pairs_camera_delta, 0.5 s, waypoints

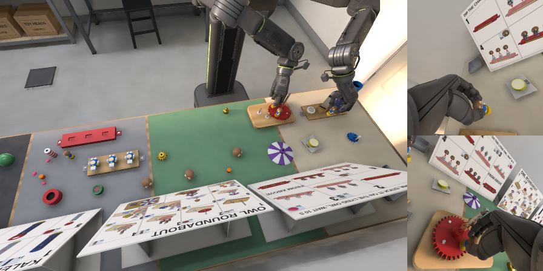R 318 -149 845, -2 50 87, -24 84 -48, 13, tips 12 25 104, 20 48 105, 5 52 105, -8 35 48, -18 34 44. L 516 -107 765, -3 52 85, -66 -65 38, 14, tips 12 -24 104, 20 -49 106, 5 -52 106, -8 -36 47, -18 -35 43. Base. Camera 726, 3 -49 -87

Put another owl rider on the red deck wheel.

R: position x=+0 y=+2 z=+3 grip=-12 thumb thumb_x=+3 thumb_y=+19 thumb_z=-7 index index_x=-2 index_y=-8 index_z=-3 middle middle_x=+0 middle_y=-9 middle_z=-4 ring ring_x=+0 ring_y=+0 ring_z=+0 little little_x=+0 little_y=+0 little_z=+0 | L: grip=-13 thumb thumb_x=+1 thumb_y=-12 thumb_z=-4 index index_x=-1 index_y=+6 index_z=-2 middle middle_x=-1 middle_y=+6 middle_z=-3 ring ring_x=+0 ring_y=+0 ring_z=+0 little little_x=+0 little_y=+0 little_z=+0 | base forward=+0 left=+0 turn_left=+0.0
